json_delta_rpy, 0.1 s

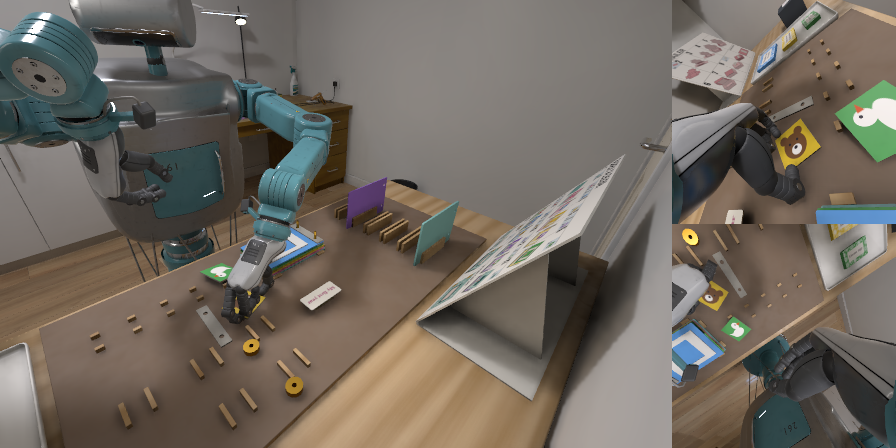R 445 -142 1011, -38 75 -54, -12 -62 -78, 12, tips 15 33 125, 21 60 125, 4 61 126. L 609 -90 806, 1 0 -100, -39 92 0, 32, tips 16 -15 107, 16 -80 108, 6 -44 74. Base. Camera 986 -276 1230, -59 62 -52, 71 70 4

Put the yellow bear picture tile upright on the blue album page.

{"right": {"grip": 0.12}, "left": {"grip": 0.17, "thumb": {"thumb_x": -0.2, "thumb_y": -1.3, "thumb_z": 0.3}, "index": {"index_x": -0.4, "index_y": 2.0, "index_z": 0.2}, "middle": {"middle_x": 0.0, "middle_y": -0.4, "middle_z": -2.2}}}
